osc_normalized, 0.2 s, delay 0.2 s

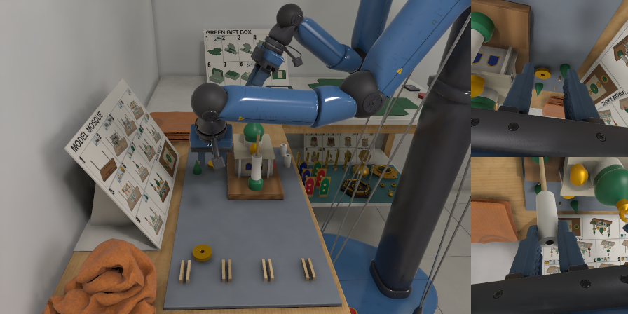R 461 -85 234, 45 12 -88, -26 97 0, 23. L 576 161 129, 0 -47 -88, 100 -1 0, 38. Base. Camera 556 904 574, -4 -86 -51, -100 4 2

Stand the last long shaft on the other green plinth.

[0.000, -0.001, -0.169, 0.000, 0.000, 0.000, 1.00, 0.000, 0.000, 0.000, 0.000, 0.000, 0.000, 0.19, 0.000, 0.000, 0.000]
